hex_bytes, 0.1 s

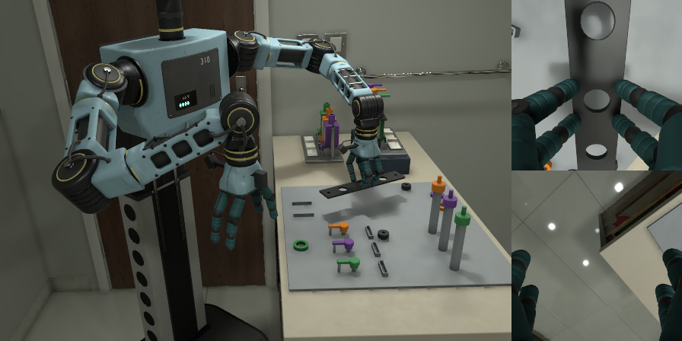R -40 473 767, 0 100 0, 63 0 78, 112, tips 19 -66 131, 19 66 131, -19 66 131, -19 -66 131. L 288 617 1223, 0 100 -1, -41 1 91, 29, tips 18 23 130, 19 -22 131, -19 -22 130, -19 23 130. Base. Camera 720, -2 43 90, 100 4 0

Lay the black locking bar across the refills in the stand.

8008008008008008000008008008008008008008008008008008008007E28417AB8057FC71BE00800800800800800800800800800800800800800800800
